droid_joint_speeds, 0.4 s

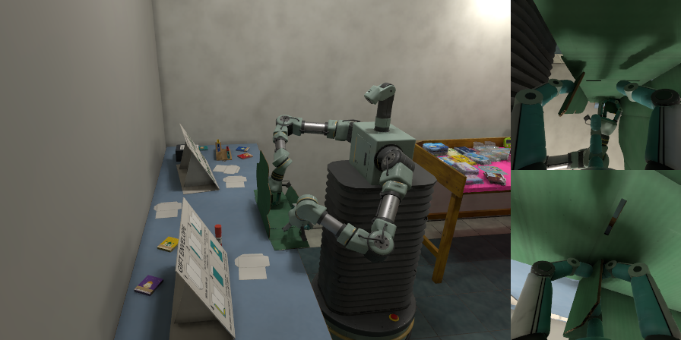R joints 94 26 -113 109 -135 82 163, 512 -100 4, 29 -2 -96, 12 99 2, 0, tips 0 -13 130, 4 2 131, -6 2 131. L joints 37 48 -32 111 -115 96 46, 436 160 51, 1 -71 -71, 86 37 -36, 69, tips 0 42 144, 38 -22 144, -36 -21 144. Torso joints 255. Base. Camera 789 1515 896, -12 -91 -40, -99 13 0

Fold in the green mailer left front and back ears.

[0.00, 0.00, 0.00, 0.00, 0.00, 0.00, 0.00, 0.99, 0.000, 0.000, 0.000, 0.000, 0.000, 0.000, 0.000, 0.000, 0.000, 0.20, -0.40, -0.17, -0.15, -0.28, 0.03, 0.19, 0.52, 0.000, 0.000, 0.000, 0.000, 0.000, 0.000, 0.000, 0.000, 0.000, 0.001, 0.000, 0.000, 0.000]
